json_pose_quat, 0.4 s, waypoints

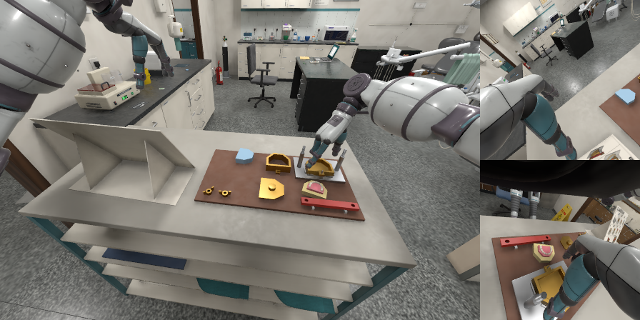R 821 -115 86, 0 0 -100, -73 68 0, 84, tips 21 -14 152, 22 128 153, 9 54 93. L 736 459 348, 0 0 -100, -100 0 0, 119, tips 21 14 152, 30 -130 154, 6 -130 154. Camera 223 25 507, 75 22 -63, 29 -96 0
{"right": {"position": [0.821, -0.115, 0.086], "rotation": [0.000, 0.399, -0.917, -0.002], "gripper": 0.084, "thumb": [0.021, -0.014, 0.152], "index": [0.022, 0.128, 0.153], "middle": [0.009, 0.054, 0.093]}, "left": {"position": [0.736, 0.459, 0.348], "rotation": [0.000, 0.707, -0.707, 0.000], "gripper": 0.119, "thumb": [0.021, 0.014, 0.152], "index": [0.030, -0.130, 0.154], "middle": [0.006, -0.130, 0.154]}}

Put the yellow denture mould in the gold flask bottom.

{"right": {"position": [0.818, -0.116, 0.154], "rotation": [-0.001, 0.354, -0.935, -0.002], "gripper": 0.063, "thumb": [0.021, 0.004, 0.153], "index": [0.022, 0.115, 0.155], "middle": [0.008, 0.054, 0.093]}, "left": {"position": [0.736, 0.460, 0.348]}}
